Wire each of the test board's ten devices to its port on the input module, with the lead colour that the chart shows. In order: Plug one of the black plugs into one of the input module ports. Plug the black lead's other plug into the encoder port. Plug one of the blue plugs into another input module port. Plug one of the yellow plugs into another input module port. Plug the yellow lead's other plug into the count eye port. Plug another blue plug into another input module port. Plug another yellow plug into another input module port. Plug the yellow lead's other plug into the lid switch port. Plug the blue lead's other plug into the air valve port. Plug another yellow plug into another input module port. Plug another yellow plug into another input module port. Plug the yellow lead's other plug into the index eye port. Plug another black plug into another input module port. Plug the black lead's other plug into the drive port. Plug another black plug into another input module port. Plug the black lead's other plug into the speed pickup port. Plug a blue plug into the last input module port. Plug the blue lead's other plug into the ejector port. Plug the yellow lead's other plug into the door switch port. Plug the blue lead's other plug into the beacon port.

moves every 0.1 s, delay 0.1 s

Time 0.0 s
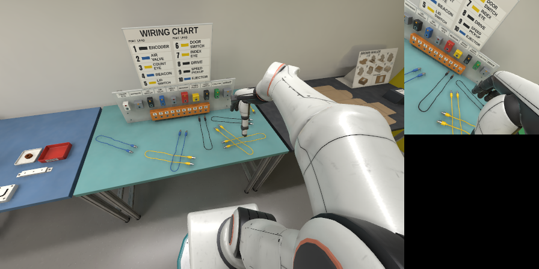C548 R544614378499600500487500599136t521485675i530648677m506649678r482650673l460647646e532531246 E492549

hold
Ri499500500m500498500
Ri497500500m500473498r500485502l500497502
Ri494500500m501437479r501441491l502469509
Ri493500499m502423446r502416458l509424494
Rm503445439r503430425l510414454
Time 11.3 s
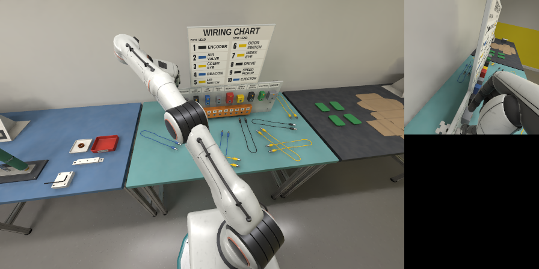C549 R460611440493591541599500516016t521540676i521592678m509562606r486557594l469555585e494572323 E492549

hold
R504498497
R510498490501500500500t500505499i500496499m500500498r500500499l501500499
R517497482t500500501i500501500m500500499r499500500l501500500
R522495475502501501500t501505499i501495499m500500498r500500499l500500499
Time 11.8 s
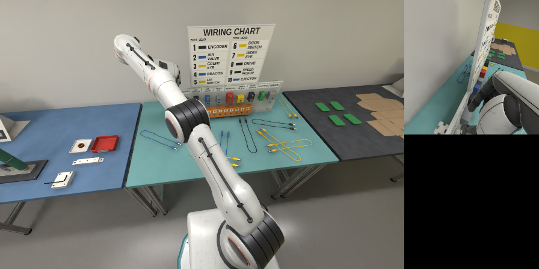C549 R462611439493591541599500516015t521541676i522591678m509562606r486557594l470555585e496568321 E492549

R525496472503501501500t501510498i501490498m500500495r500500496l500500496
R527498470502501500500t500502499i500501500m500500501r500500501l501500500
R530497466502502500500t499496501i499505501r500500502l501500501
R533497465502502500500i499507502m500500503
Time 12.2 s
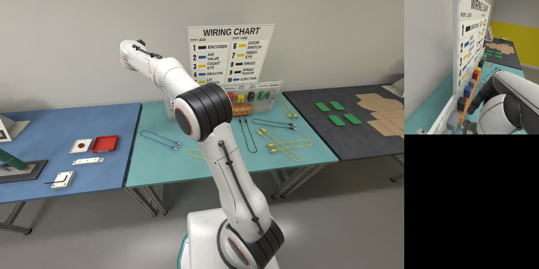C549 R473610426492589545599501515006t522547675i522587677m509562604r486557592l470555583e510546303 E492549

R536498465502502500500m500500501l500500501
R539503469502502500500
R543510479502502500500
R546515490501502500500
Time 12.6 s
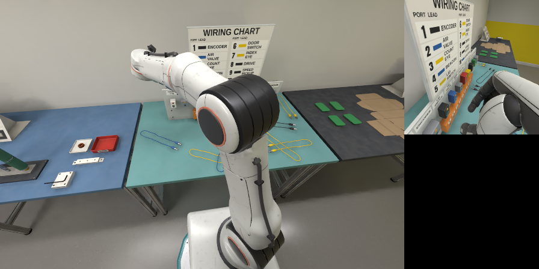C549 R487610414492586550599501514014t521542676i522591678m509562606r486557594l470555585e519538291 E492549

R546517499501502500500
R546517504
R546517505501501499500
R547518505501502499500
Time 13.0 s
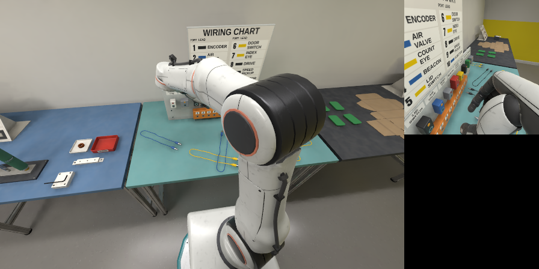C549 R509619413492585552599502512014t521542676i522591678m509562606r486557594l470555585e529534284 E492549

R546518505
R546519505501501499500
R547519504502501499500
R548518503502502500500
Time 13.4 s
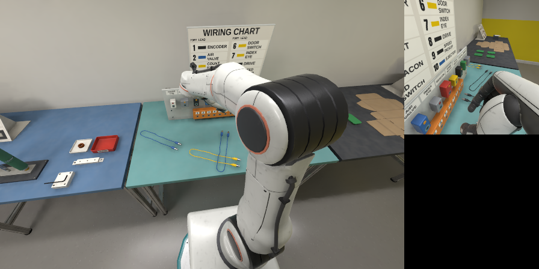C549 R529628416493584553599501511014t521542676i522591678m509562606r486557594l470555585e532534284 E492549

R547517502502502500500
R546518503
R545519505502502499500
R544520508
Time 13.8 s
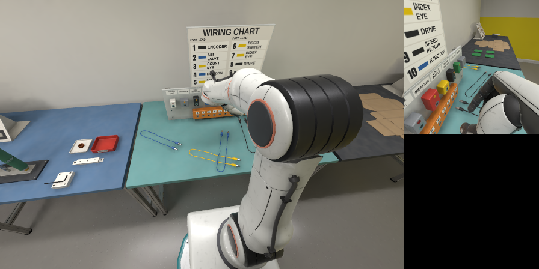C549 R547635417493583555599502510014t521542676i522591678m509562606r486557594l470555585e535534285 E492549

R542523511502501499500
R539527514
R532531518501502499500
R524534523
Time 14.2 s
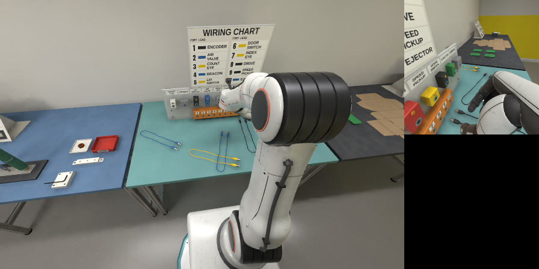C549 R565646422493582557600502509014t521542676i522591678m509562606r486557594l470555585e538536293 E492549

R517536526
R513535526
R509527520
R506517513
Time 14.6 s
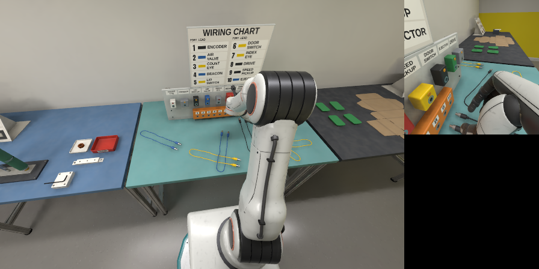C549 R573662432494582557600502508014t521542676i522591678m509562606r486557594l470555585e541544310 E492549

R503507506
R501501502
hold
hold
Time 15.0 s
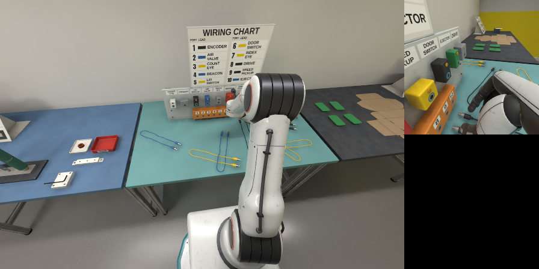C549 R575666436495582557600501507014t521542676i522591678m509562606r486557594l470555585e541548315 E492549

hold
hold
R499499500
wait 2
R500500499t501501500i500499500
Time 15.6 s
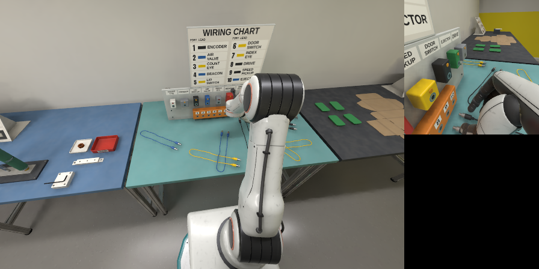C549 R575666436495582557600501507014t521542676i522591678m509562606r486557594l470555585e541548315 E492549

R499505500
R498510502t500501500
R497516504
R496518504501501500500
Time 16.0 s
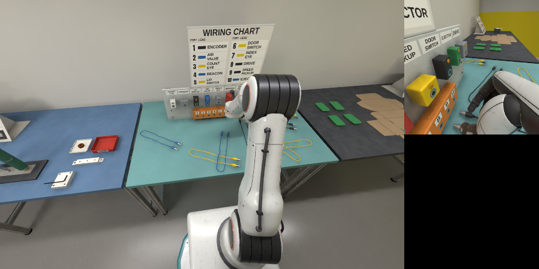C549 R574670437495582557600501507013t522543676i522591678m509562606r486557594l470555585e541549317 E492549

R496520503
R497519503
R498515502500501500500
R499511501
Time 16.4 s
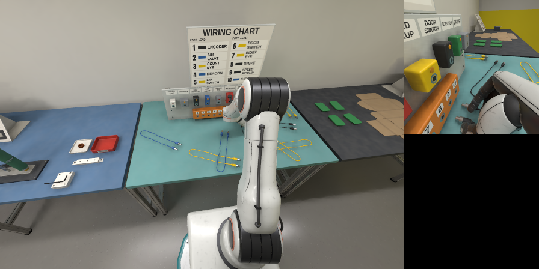C549 R573679439496582558600501507012t521543676i522591678m509562606r486557594l470555585e541554323 E492549

hold
R501501499
hold
hold
hold
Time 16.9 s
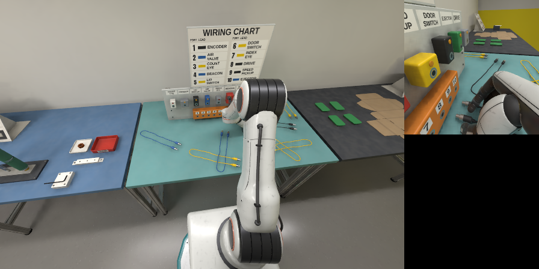C549 R573681440496582558600501506012t521543676i522591678m509562606r486557594l470555585e540556325 E492549

R500500499
hold
R501501499
R501502499
R501501500500500499500
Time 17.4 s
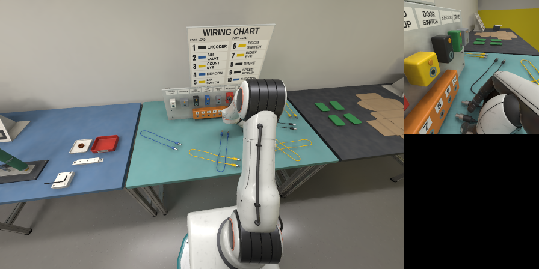C549 R573682440496582558600501506012t521543676i522591678m509562606r486557594l470555585e540556325 E492549

R500500500
R499501499
R499502499
R500499499
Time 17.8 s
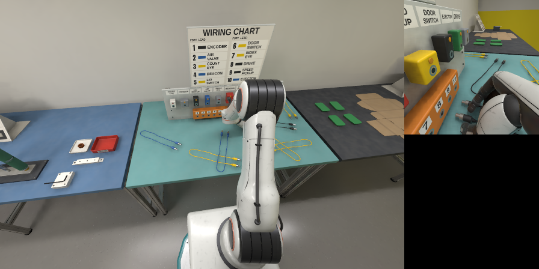C549 R573682440497582558600500506012t522543676i522591678m509562606r486557594l470555585e540557326 E492549

hold
hold
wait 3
R501500500500500505500
R502501501500500509500
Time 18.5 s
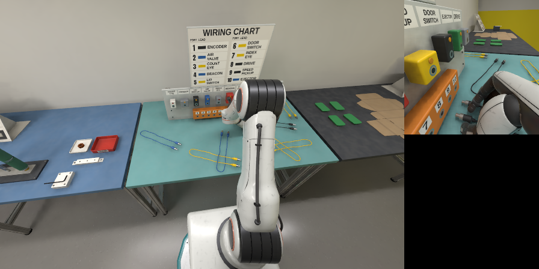C549 R573682440496582557600501506012t522543676i522591678m509562606r486557594l470555585e541556325 E492549

R502501501500500507500
hold
Ri499501500
hold
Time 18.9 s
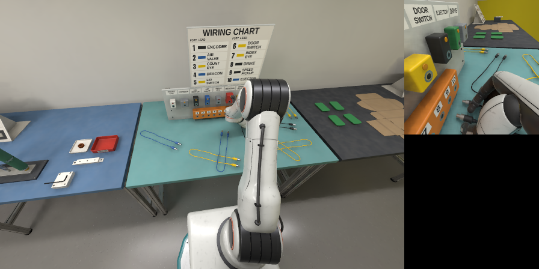C549 R573682441490581558599509505011t521543676i522589678m509562606r486557594l470555585e542556325 E492549

Rt500502500i499498500
Rt500504500i500497500
Rt500504500i500496500
Rt500504500i501496500
Rt500504500i500496500
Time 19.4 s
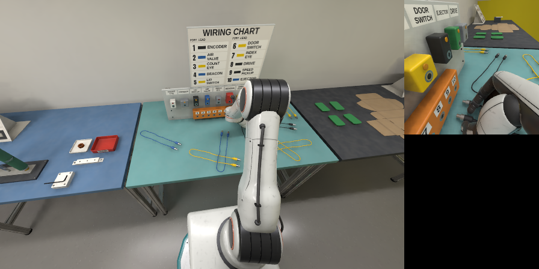C549 R573682441490581558599508506006t521547676i522586678m509562606r486557594l470555585e542556325 E492549

Rt500504500i500496500
Rt500504500i500496500
Rt500504500i501496500
Rt500499500i500501500
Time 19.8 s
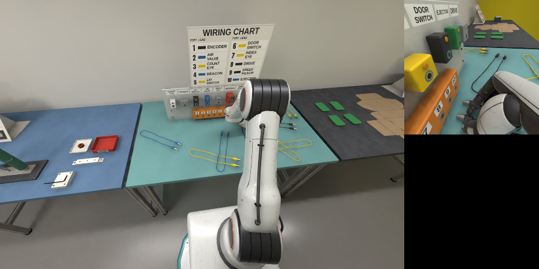C549 R573682441490581558599509506000t522551677i523582678m509562606r486557594l470555585e542556325 E492549

Rt500508497i501492497m500500498r500500498l500500498
Rt501517494i502484494m500499495r500500496l501500496
Rt502524491i504477491r500500496l501501496
R500500498m500500495r500500496l501501496
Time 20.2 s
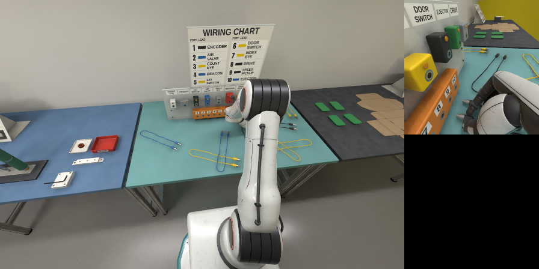C549 R573682441490581558599509506000t522552676i523580677m509562602r486557591l470555582e542556325 E492549

Rm500500495r500500496l501501496
Rr500500496
Rm500500496r500501496l500501497
Rm500500496r500501496l500501497
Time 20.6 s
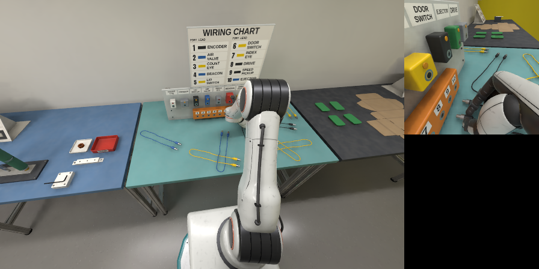C549 R573682440489581558599509506000t522553676i524579677m509562597r486557586l470557577e542556325 E492549

hold
Ri503480492m500500496r499501496l500501497
hold
Rt503522492m500501497r499502498l500501498
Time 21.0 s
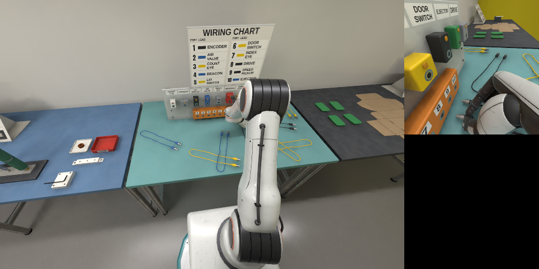C549 R573682440489581558599509506000t522553676i524579677m509562593r486558582l470558574e542556325 E492549

R500499499
R500496499m500502498r500502499l500501499
R500492498t502519493i502482493r500502499
R499490496t499509497i500492497
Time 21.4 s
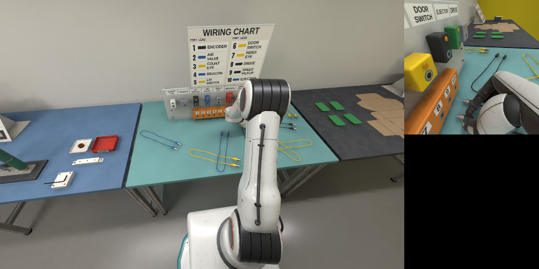C549 R573681440490581558599509506000t523557675i525575676m509563590r486559580l469559573e542555324 E492549

R499487496t499503499i500497499m500500501r500501500l501499501
R499486494t499495503i499506503m499498516r500497514l502496513
R498488492t499498502i499503502
R500502501t500500502i500500502r500498511
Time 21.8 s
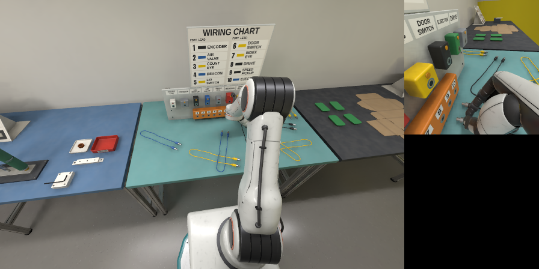C549 R573676438490581557599509506000t522556676i523578678m509562598r486558588l470556580e542551320 E492549

R502506505t500504500i500496500l500500502
Rt500504500i501495500m500500501
R500497499t500506498i501494498m500500499r500500499l500500499
Rt501511496i502489496m500500496r500500496l500500496
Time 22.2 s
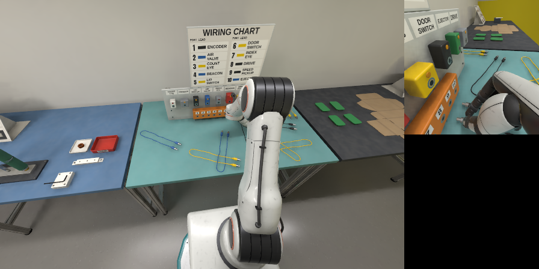C549 R573677439489581557599509506000t521557677i523576679m509562605r486557594l470556585e542553321 E492549

R500499499499500499500t502519493i503481493m500500495l501500496
R501497501496500498500t502526490i504475489m500500495r500500496l501501496
R500494502493500497500m500500496r500500496l501501496
R499492503489500495500m500500496r500500496
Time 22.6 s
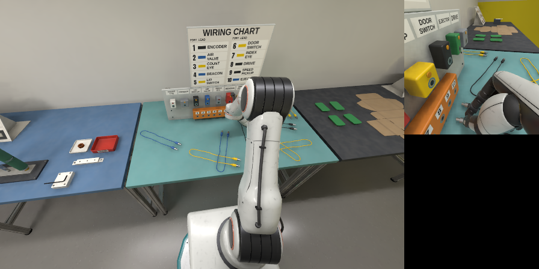C549 R573677439491584554600507505000t523560676i528574678m509562599r486557589l470556580e541553322 E492549

R499492503487500494500t501524490m501500496r500501496l500501497
R498493502490499496500m501500496r500501496l500501497
R499495501493499498500m500500496r500501496l500501497
R500497499m500500496r500501496l500501497
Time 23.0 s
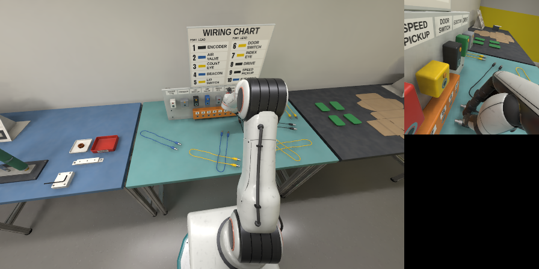C549 R573674440497592540600501505000t524560676i531573678m509562594r486558584l470558576e540555324 E492549

Rm500501496l500501497
R500499499r499502498
Rm500502498r499502498l500501499
Rt499521492i496481492m500501499
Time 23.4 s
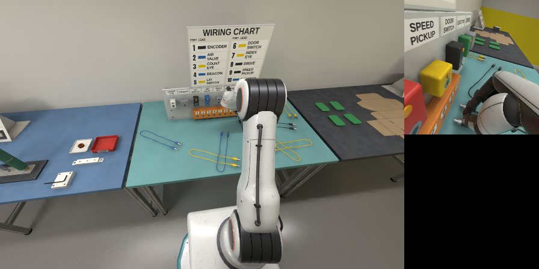C549 R573674440497592538600501506000t524560676i531573678m509563590r486559580l469559573e540555324 E492549

Rt499510497i495493497m500500501r500501500
Rt498482504i496523504m500498506r500499502l500500501
Rt498451504i497555502m500498509r500496504l501498505
Rt499433501i498562500m500499508r500498506l501498504
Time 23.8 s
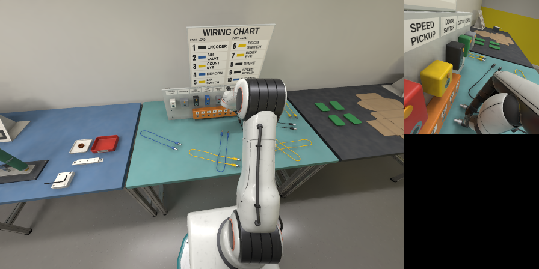C549 R573674440497592538600501506000t521558677i524578679m509563591r486560580l469559573e540555324 E492549

Rt502454498i499540497r500501508l501498505
Rt502469495i500524495m499500508r500500509l501498508
Rt501485496
Rt499490497r500499504l500499505
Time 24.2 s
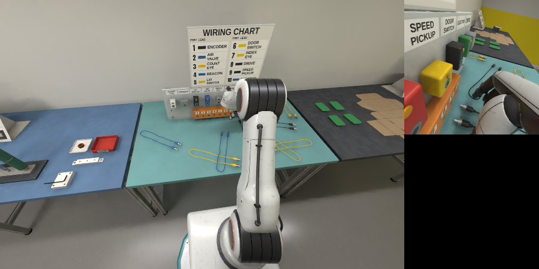C549 R573674440497592538600501506091t522491677i522643678m509562603r486558591l470556582e540555324 E492549

Rm500500501
hold
hold
Rt500511502i500489502
Rt500516502i500483502
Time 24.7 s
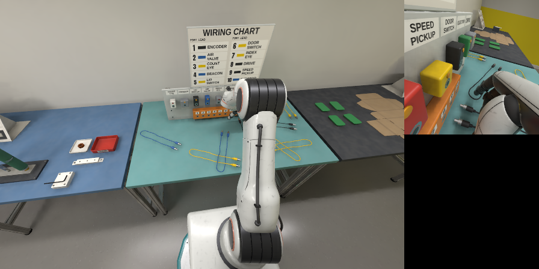C549 R573674440497592538600501506099t521485675i522648676m508562605r486557594l470555585e540555324 E492549

Rt500516501i500484501
Rt500511500i500488500
Rt500510500i500489500
Rt500512500i500488500
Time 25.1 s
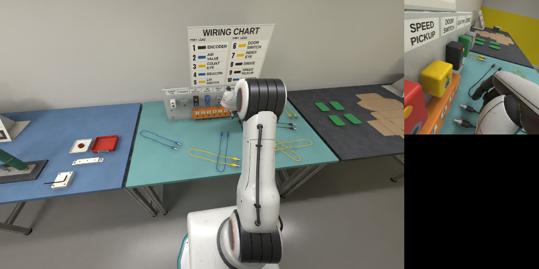C549 R573674440497592538600501506069t522504677i522627678m508562605r486557594l470555585e540555324 E492549

Rt500511500i500488500
Rt500510500i500488493
Rt500508497i500488485
Rt500509492i502488480
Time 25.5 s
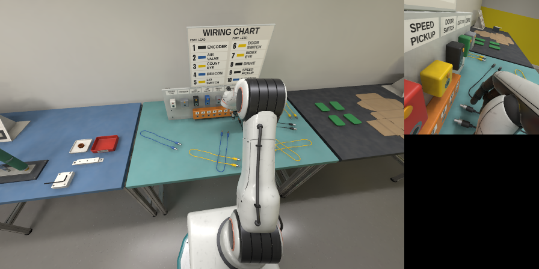C549 R573674440497592538600501506047t522517677i522609674m508562605r486557594l470555585e540555324 E492549

Rt501510484i502490486
Rt501508485i502490494
Rt500503491i501491499
Rt501506493
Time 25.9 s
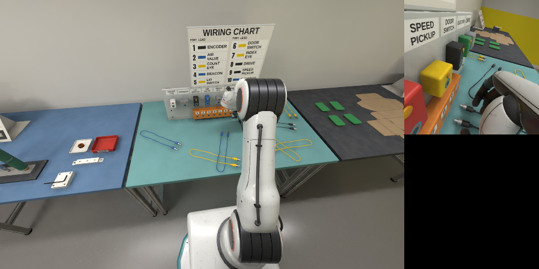C549 R573674440497592538600501506029t523529662i524597657m508562605r486557594l470555585e540555324 E492549

Rt501511495i500496500
hold
Rt501508499
Rt501503499i500499499
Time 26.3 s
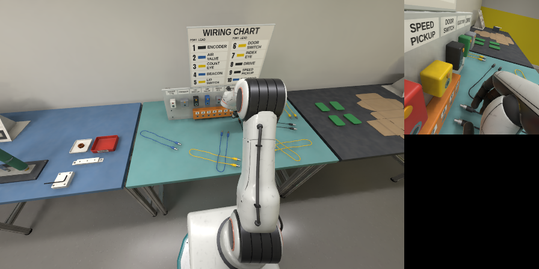C549 R573674440497592538600501506015t524540655i525591657m509561605r486557594l470555585e540555324 E492549

hold
Rt500499500
Rt500500499i500496499m500500499r500500499l501500499
Rt500500501i500499500m500500501r500499500l501500500
Rt500502500i500498500m500501500r500499500
Ri500501500m500501501r500500501
